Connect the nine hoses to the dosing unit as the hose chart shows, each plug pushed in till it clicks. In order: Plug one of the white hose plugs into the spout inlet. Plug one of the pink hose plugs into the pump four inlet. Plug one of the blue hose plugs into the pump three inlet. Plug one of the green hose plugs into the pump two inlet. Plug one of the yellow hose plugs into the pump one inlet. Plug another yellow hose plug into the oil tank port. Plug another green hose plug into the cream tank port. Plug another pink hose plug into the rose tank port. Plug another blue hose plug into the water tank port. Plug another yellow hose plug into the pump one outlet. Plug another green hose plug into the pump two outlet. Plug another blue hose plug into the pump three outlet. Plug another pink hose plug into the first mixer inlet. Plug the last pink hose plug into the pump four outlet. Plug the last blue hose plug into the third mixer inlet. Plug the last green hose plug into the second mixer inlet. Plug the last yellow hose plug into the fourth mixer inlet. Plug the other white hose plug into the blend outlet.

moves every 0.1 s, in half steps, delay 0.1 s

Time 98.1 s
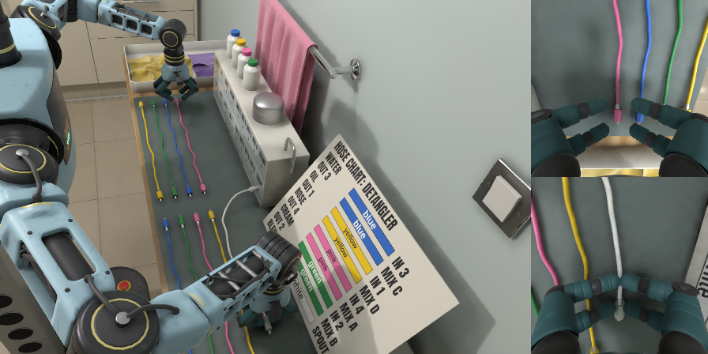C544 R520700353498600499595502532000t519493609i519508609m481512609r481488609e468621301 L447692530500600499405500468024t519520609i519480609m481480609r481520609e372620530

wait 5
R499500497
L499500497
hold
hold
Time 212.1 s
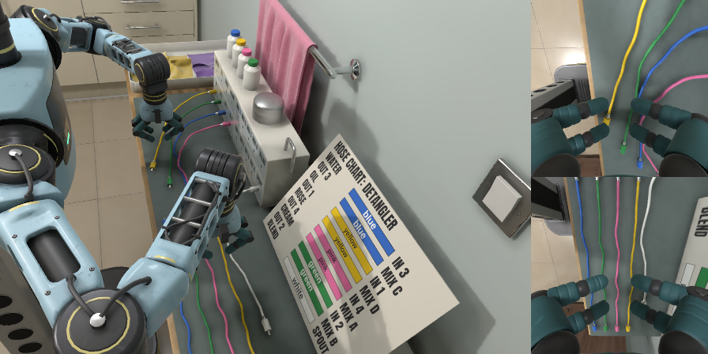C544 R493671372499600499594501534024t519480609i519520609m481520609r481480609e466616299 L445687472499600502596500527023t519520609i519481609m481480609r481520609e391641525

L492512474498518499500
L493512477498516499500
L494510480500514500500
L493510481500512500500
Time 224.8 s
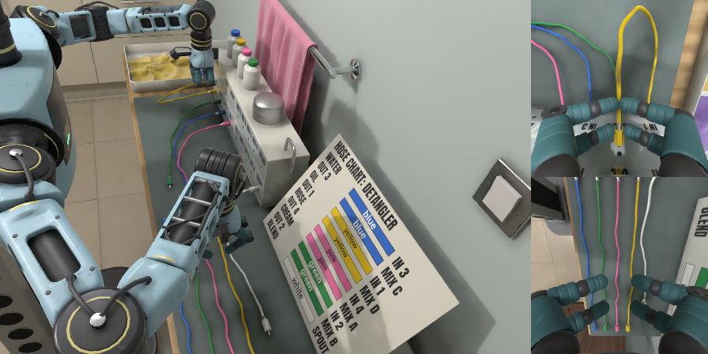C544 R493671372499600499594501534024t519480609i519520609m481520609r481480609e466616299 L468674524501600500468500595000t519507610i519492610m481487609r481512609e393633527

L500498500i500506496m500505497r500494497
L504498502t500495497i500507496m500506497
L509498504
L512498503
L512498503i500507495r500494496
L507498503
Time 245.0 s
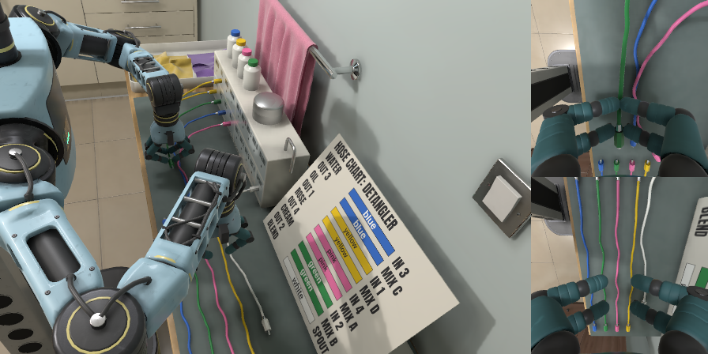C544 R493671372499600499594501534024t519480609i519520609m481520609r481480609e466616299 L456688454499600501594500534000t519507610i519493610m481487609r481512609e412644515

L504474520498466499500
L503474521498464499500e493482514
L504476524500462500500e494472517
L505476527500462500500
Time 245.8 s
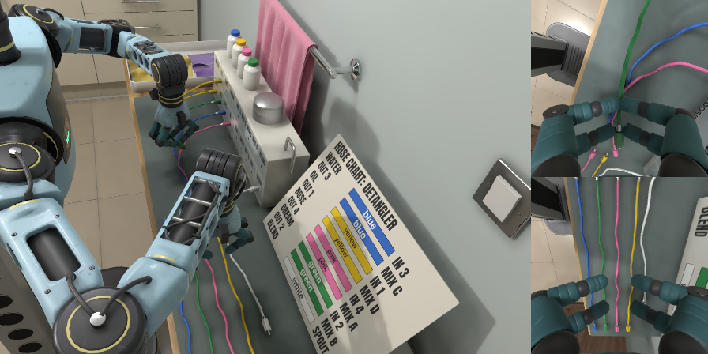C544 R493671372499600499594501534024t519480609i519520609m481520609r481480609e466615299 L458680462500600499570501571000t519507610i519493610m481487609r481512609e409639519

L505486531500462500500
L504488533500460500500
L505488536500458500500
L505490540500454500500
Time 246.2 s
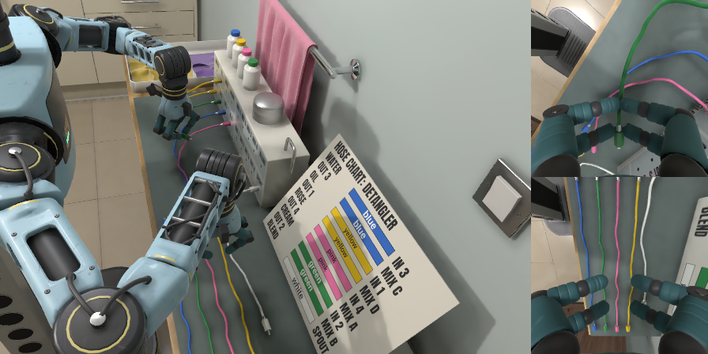C544 R493671372499600499594501534024t519480609i519520609m481520609r481480609e466615299 L459678468501600499552500585000t519507610i519493610m481487609r481512609e407637521

L507490541500452500500
L507490541500452500500
L507490541500454500500
L507490541500454500500
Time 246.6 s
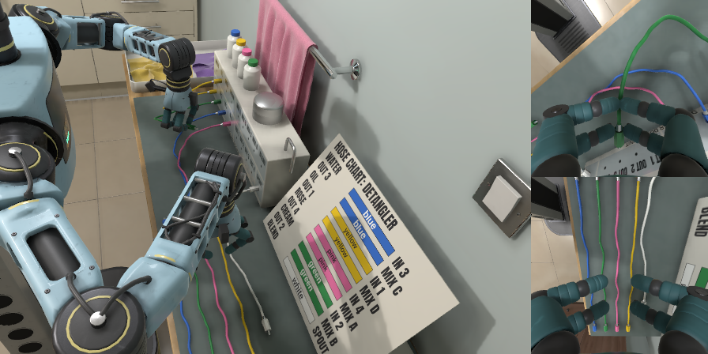C544 R493671372499600499594501534024t519480609i519520609m481520609r481480609e466615299 L460676475501600499526501597000t519507610i519493610m481487609r481512609e403636523

L506492538501456498500
L507492537501458498500
L507494537500462500500
L508494535500464500500
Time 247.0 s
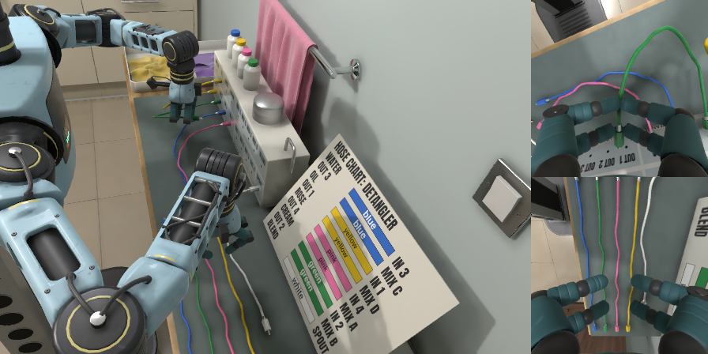C544 R493671372499600499594501534024t519480609i519520609m481520609r481480609e466615299 L462675482501600499500501600000t519507610i519493610m481487609r481512609e400635525

L509494533500468500500
L512494530502472501500
L514494527502476501500
L516496523501480498500
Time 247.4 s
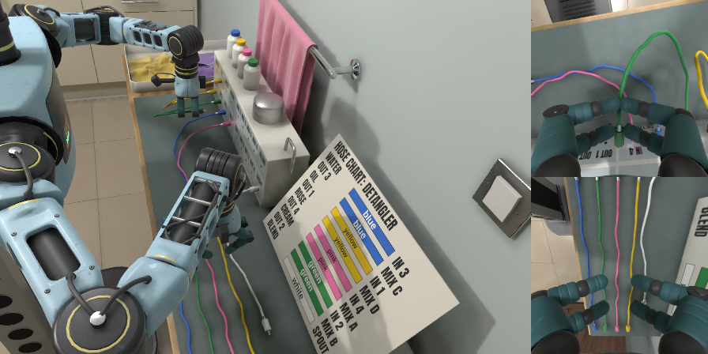C544 R493671372499600499594501534024t519480609i519520609m481520609r481480609e466615299 L464674487501600500481501598000t519507610i519493610m481487608r481512609e399634525

L516496521501482498500
L516498519501486498500
L515498516500488500500
L514498513500492500500
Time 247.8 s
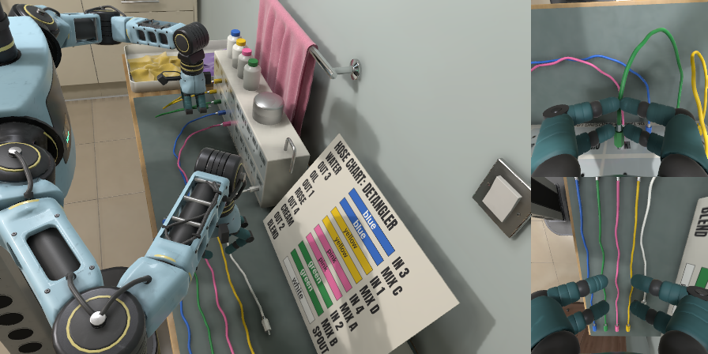C544 R493671372499600499594501534024t519480609i519520609m481520609r481480609e466615299 L467674491501600500471500596000t519507610i519493610m481487608r481512609e400633525

L515498510500494500500
L515498510
L516498508
L518498509
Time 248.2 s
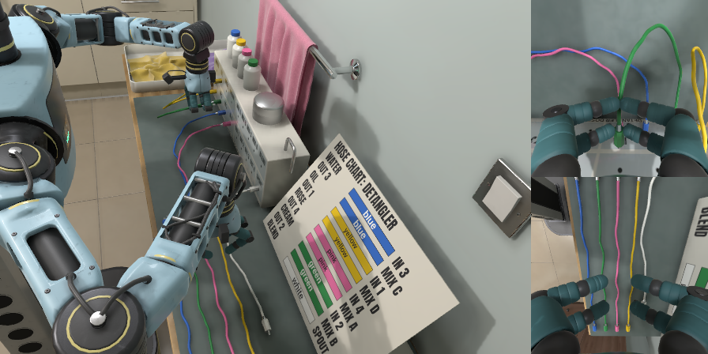C544 R493671372499600499594501534024t519480609i519520609m481520609r481480609e466615299 L469674493501600500468501595000t519507610i519493610m481487608r481512609e402634525

L519500507
L519500507
L521500508
L521498508
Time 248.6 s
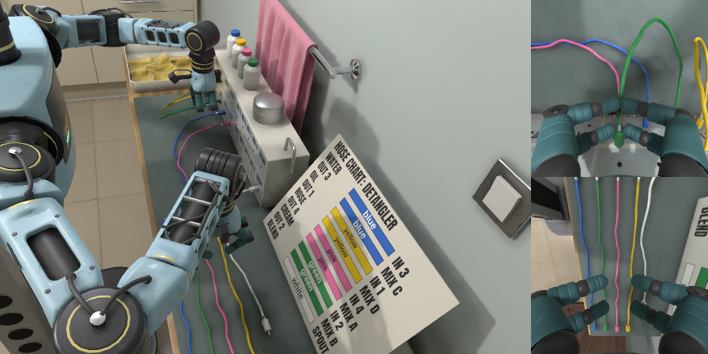C544 R493671372499600499594501534024t519480609i519520609m481520609r481480609e466615299 L473674494501600500468500595000t519507610i519493610m481487608r481512609e404634524

L522498506
L519498507
L513498504
L505498503
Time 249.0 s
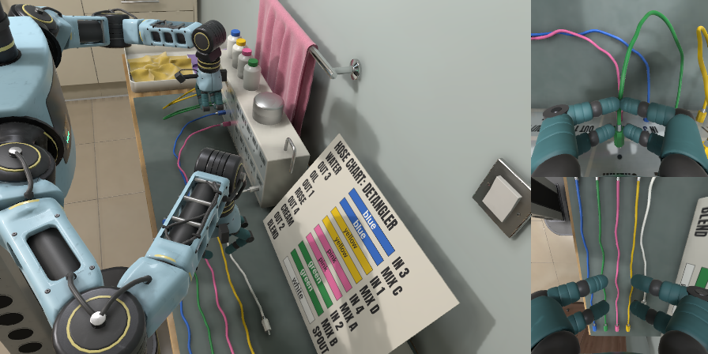C544 R493671372499600499594501534024t519480609i519520609m481520609r481480609e466615299 L477674495501600500468500595000t519507610i519493610m481487608r481512609e407634523

hold
hold
hold
hold
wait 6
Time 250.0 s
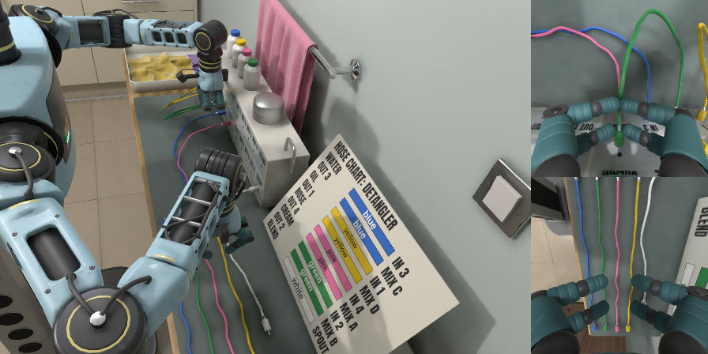C544 R493671372499600499594501534024t519480609i519520609m481520609r481480609e466615299 L477674495501600500468500595000t519507610i519493610m481487608r481512609e408634522

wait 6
L500498500i500507495m500505497r500495497
L503498504t500495497
L506498505m500506497
L508496506
L508496506
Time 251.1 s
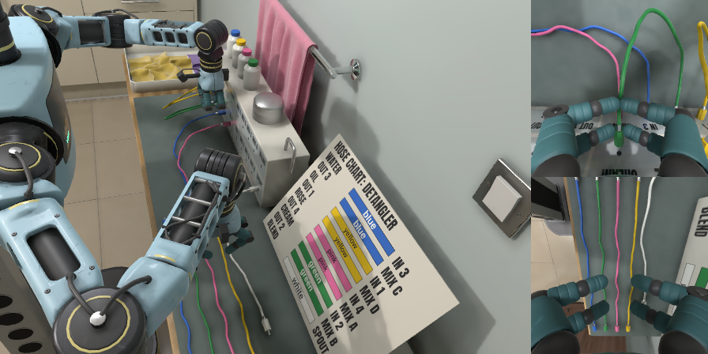C544 R493671372499600499594501534024t519480609i519520609m481520609r481480609e466615299 L478674496501600500468500595000t519507610i519493610m481487608r481512609e408634522

L507496503
L505498503
L504498500
hold
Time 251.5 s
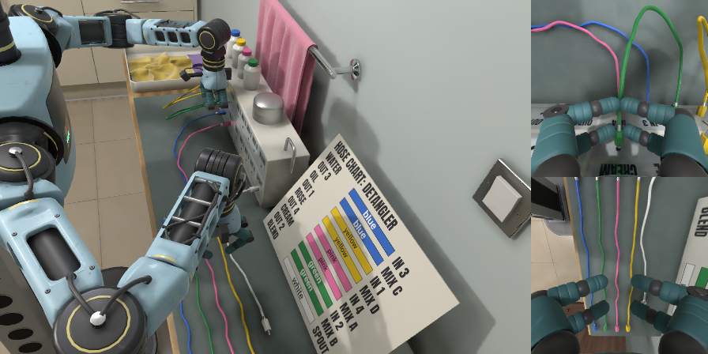C544 R493671372499600499594501534024t519480609i519520609m481520609r481480609e466615299 L480673497501600500468500595000t519507610i519493610m481488609r481512609e409634522

L502500501
L502500501
L502498501
L502498501
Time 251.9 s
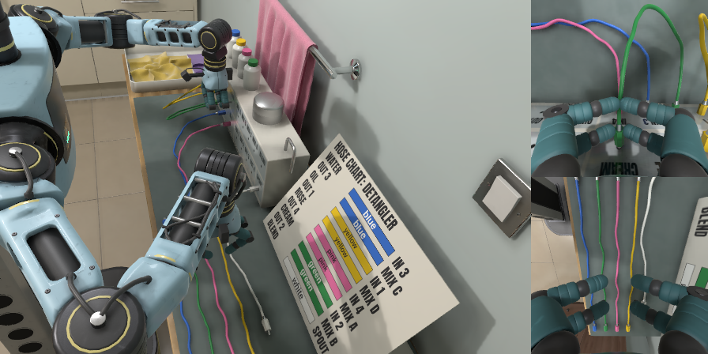C544 R493671372499600499594501534024t519480609i519520609m481520609r481480609e466615299 L481673497501600500468500595000t519507610i519493610m481488609r481512609e410634521

hold
L501500503
hold
L502498501
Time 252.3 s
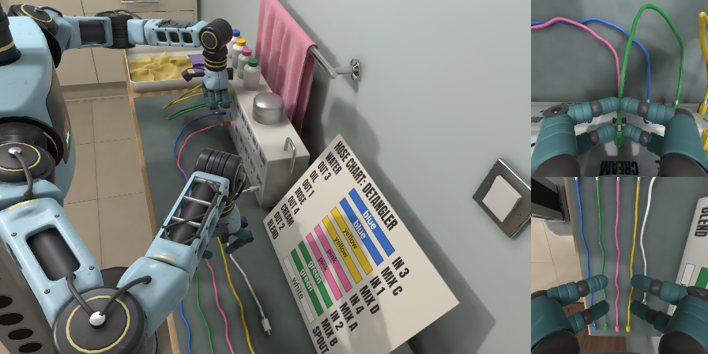C544 R493671372499600499594501534024t519480609i519520609m481520609r481480609e466615299 L481673497501600500468500595000t519507610i519493610m481488609r481512609e410634521

L504498502
hold
L503500504
L504500502
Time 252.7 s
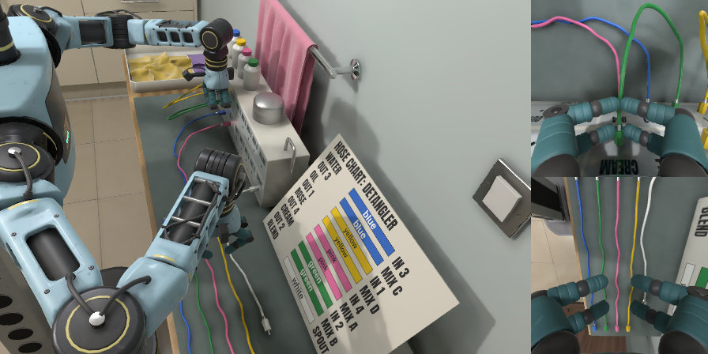C544 R493671372499600499594501534024t519480609i519520609m481520609r481480609e466615299 L481673497501600500468500595000t519507610i519493610m481488609r481512609e411634521

hold
hold
L498500499
hold
hold
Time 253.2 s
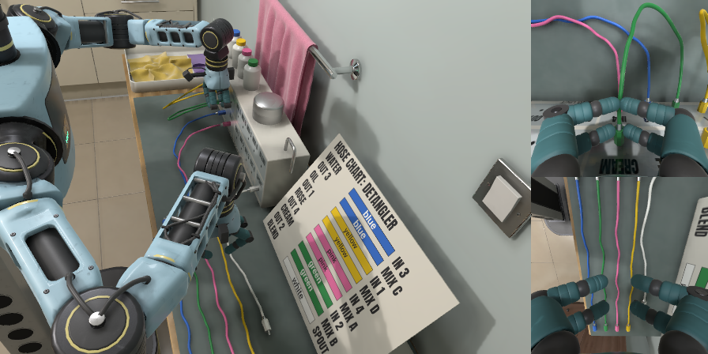C544 R493671372499600499594501534024t519480609i519520609m481520609r481480609e466615299 L482673497501600500468500595000t519507610i519493610m481488609r481512609e411634521

L499498502
hold
hold
hold
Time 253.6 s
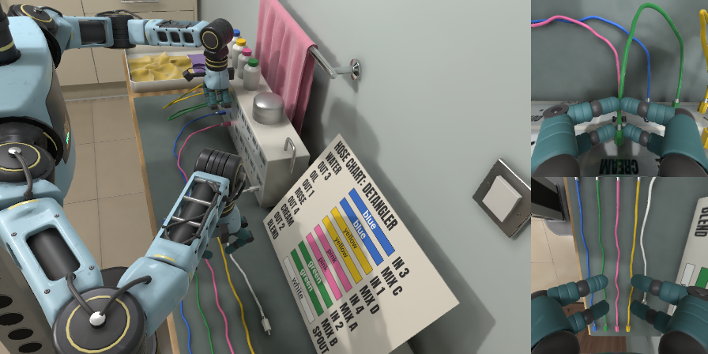C544 R493671372499600499594501534024t519480609i519520609m481520609r481480609e466615299 L482673497501600500468500595000t519507610i519493610m481488609r481512609e411634521

Lt500494495i500509493m500507495r500493495
L500500500t500492493i500513490m500511492r500489492
Li500513489
L502500501
hold
L504500502
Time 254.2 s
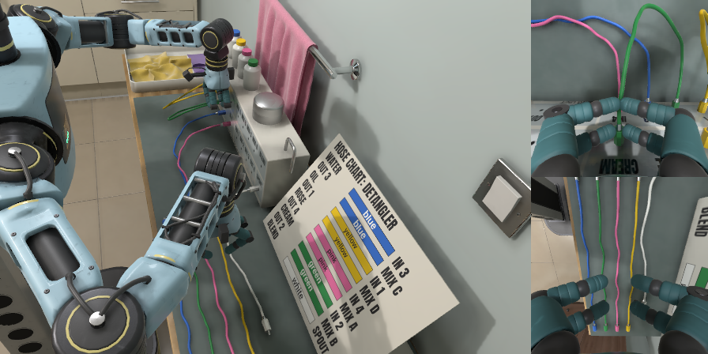C544 R493671372499600499594501534024t519480609i519520609m481520609r481480609e466615299 L482673497501600500468500595000t519507609i519494610m481488608r481511608e411634521

L506500501
hold
L505500503
L505500503
L507500503
